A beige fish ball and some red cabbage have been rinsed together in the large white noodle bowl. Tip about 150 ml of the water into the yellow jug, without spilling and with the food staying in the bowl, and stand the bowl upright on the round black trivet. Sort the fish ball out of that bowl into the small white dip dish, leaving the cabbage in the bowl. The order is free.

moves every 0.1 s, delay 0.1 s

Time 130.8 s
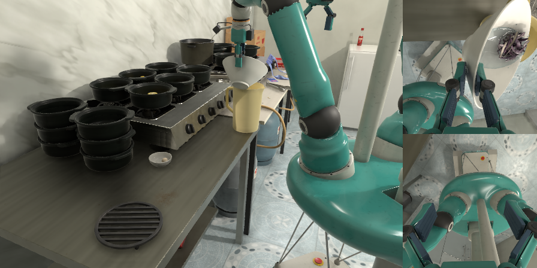C525 R596526511500600500594500534096e659498495 L538557539504599514544486589011e552503460

L501495500501500500500
hold
hold
L500497500500500500500
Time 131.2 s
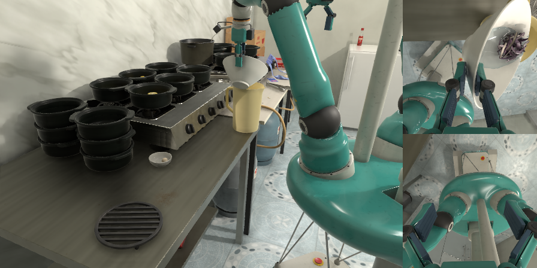C525 R596526511500600500594500534096e659498495 L538557539503599514544486589011e552503460

hold
L501496500
hold
L501496499500500500500
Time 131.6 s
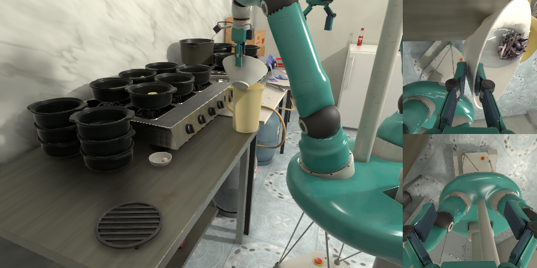C525 R596526512500600500594500534096e659498495 L538557539503599513544487589011e552503461

hold
L501496500
hold
hold
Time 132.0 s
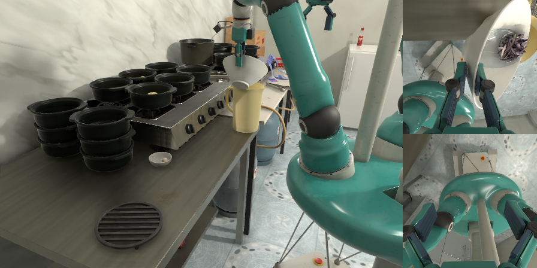C525 R596526512500600500594500534096e659498495 L538557539502599512544488589011e552503462

hold
hold
hold
hold
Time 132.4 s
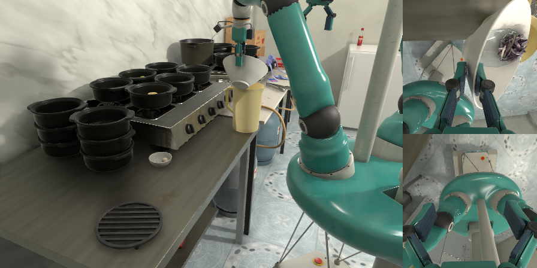C525 R596526512500600500594500534096e659498495 L538557539502599512544488589011e552503462

hold
hold
hold
hold
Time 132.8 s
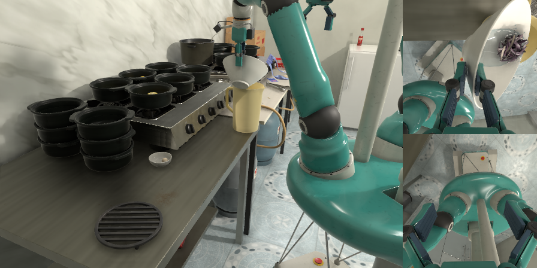C525 R596526511500600500594500534096e659498495 L538557539502599512544488589011e552503462

hold
hold
hold
hold
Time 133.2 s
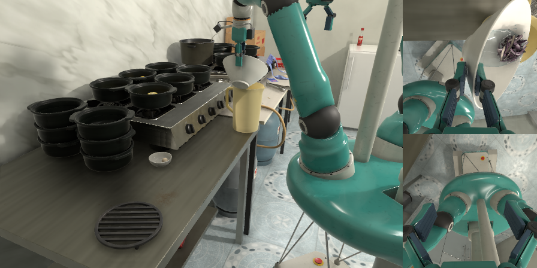C525 R596526511500600500594500534096e659498495 L538557539502599512544488589011e552503462

hold
hold
hold
hold
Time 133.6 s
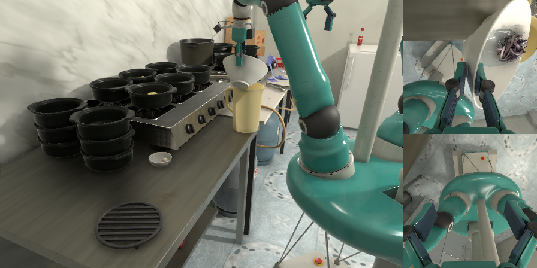C525 R596526511500600500594500534096e659498495 L538557539502599512544488589011e552503462

hold
hold
hold
hold
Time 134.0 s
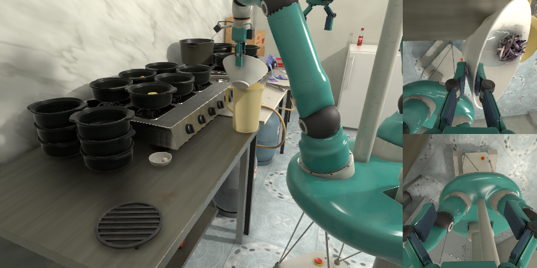C525 R596526511500600500594500534096e659498495 L538557539502599512544488589011e552503462

hold
hold
hold
hold
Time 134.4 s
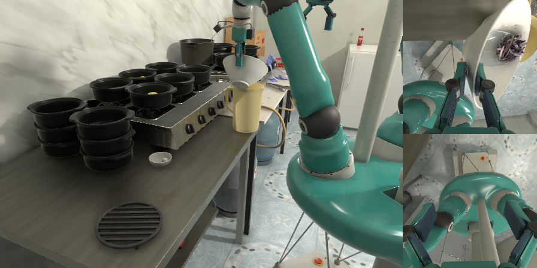C525 R596526511500600500594500534096e659498495 L538557539502599512544488589011e552503462

hold
hold
hold
hold
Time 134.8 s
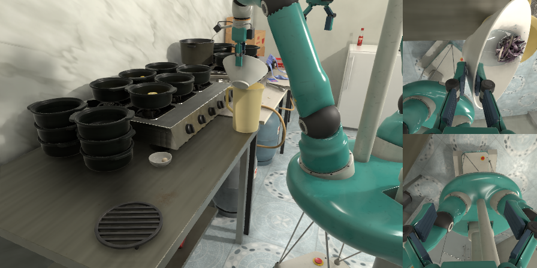C525 R596526511500600500594500534096e659498495 L538557539502599512544488589011e552503462

hold
hold
hold
hold
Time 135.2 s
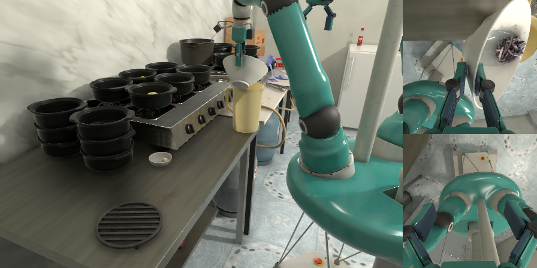C525 R596526511500600500594500534096e659498495 L538557539502599512544488589011e552503462

hold
hold
hold
hold
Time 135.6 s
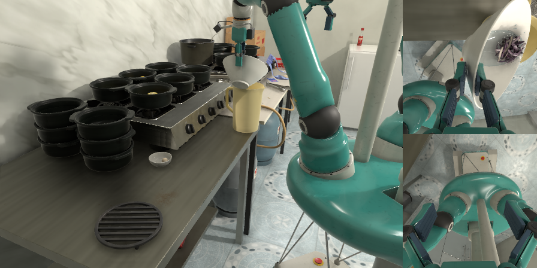C525 R596526511500600500594500534096e659498495 L538557539502599512544488589011e552503462

hold
L501496500500500500500
hold
L500496500
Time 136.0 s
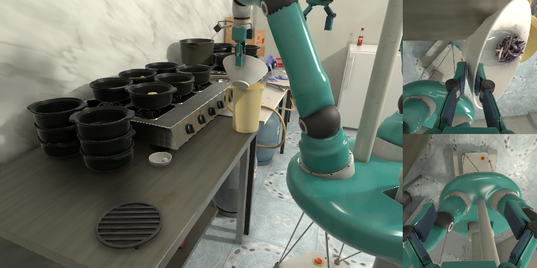C525 R596526511500600500594500534096e659498495 L538557539502599511544489589011e552503462

L500496499
hold
L501496499500500500500
L501496500
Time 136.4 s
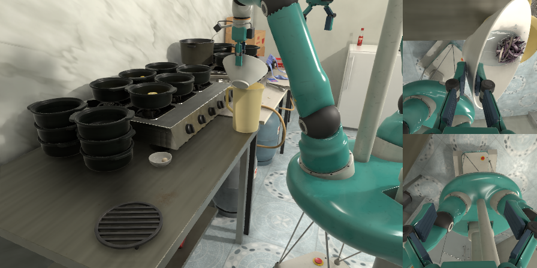C525 R596526511500600500594500534096e659498495 L538556539502599511544489589011e552503463

hold
L501496500
hold
hold
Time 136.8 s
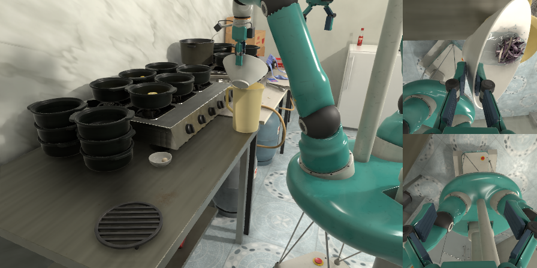C525 R596526511500600500594500534096e659498495 L538556540502599510544490589011e552503463

hold
hold
hold
hold
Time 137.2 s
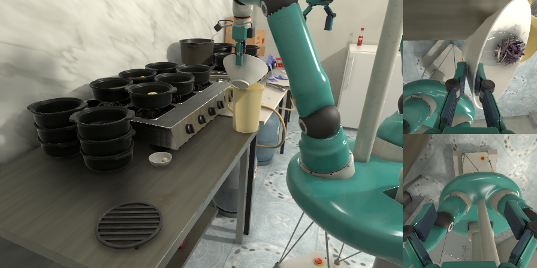C525 R596526511500600500594500534096e659498495 L538556540502599510544490589011e552503463

hold
hold
hold
hold
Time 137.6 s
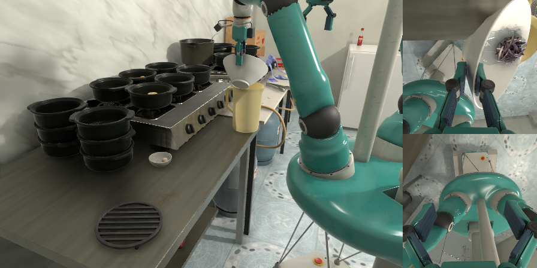C525 R596526511500600500594500534096e659498495 L538556540502599510544490589011e552503463

hold
hold
hold
hold
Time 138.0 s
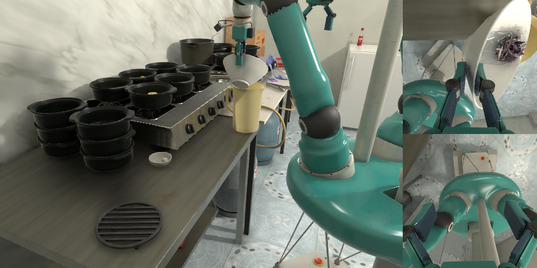C525 R596526511500600500594500534096e659498495 L538556540502599510544490589011e552503463

hold
hold
hold
hold
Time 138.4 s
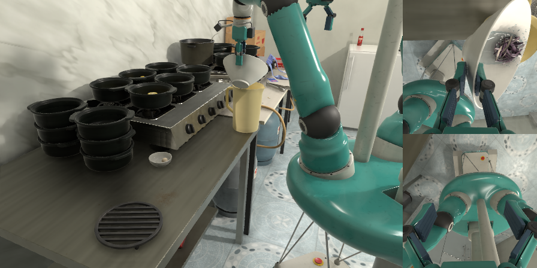C525 R596526511500600500594500534096e659498495 L538556540502599510544490589011e552503463

hold
hold
hold
hold
